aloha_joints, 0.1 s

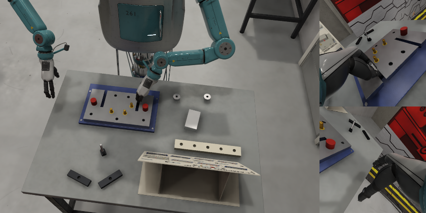R joints -7 91 -30 126 22 -37 73, 349 -389 119, 0 0 -100, 100 0 0, 96, tips 15 -12 123, 21 106 124, 4 106 125. L joints 44 30 -86 113 12 -60 78, 356 1 62, -7 -25 -97, -95 32 -1, 0, tips 16 -36 124, 16 -55 126, 6 -45 63. Torso joints 443. Base. Camera 1126 83 1180, -54 1 -84, -3 100 4
[0.771, 0.532, -1.498, 1.979, 0.211, -1.055, 1.359, 0.00, 0.016, -0.036, 0.124, 0.016, -0.055, 0.126, 0.006, -0.045, 0.063, -0.129, 1.595, -0.522, 2.201, 0.385, -0.649, 1.279, 1.00, 0.015, -0.012, 0.123, 0.021, 0.106, 0.124, 0.004, 0.106, 0.125, 0.443, 0.000, 0.000, 0.000]

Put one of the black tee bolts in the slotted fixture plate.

[0.778, 0.529, -1.494, 1.964, 0.223, -1.046, 1.350, 0.00, 0.017, -0.045, 0.121, 0.017, -0.047, 0.123, 0.006, -0.045, 0.063, -0.129, 1.595, -0.522, 2.201, 0.386, -0.649, 1.279, 1.00, 0.015, -0.012, 0.123, 0.021, 0.106, 0.124, 0.004, 0.106, 0.125, 0.443, 0.000, 0.000, 0.000]
